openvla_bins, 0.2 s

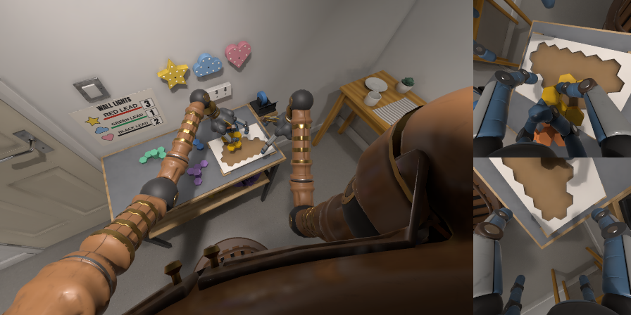R 213 -88 957, -5 39 92, 80 -54 27, 195, tips 0 -110 179, 109 0 179, 0 109 179, -109 0 179. L -1 -117 1012, 52 42 74, -3 87 -48, 32, tips 0 25 178, 52 0 179, 0 -26 180, 26 0 113. Base. Camera 916, 0 -50 -87

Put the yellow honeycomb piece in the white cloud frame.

128 128 128 128 128 128 255 128 128 128 128 128 128 128 128 128 128 128 128 133 135 144 128 132 136 23 128 128 128 128 128 128 128 128 128 128 128 128 128 128 128
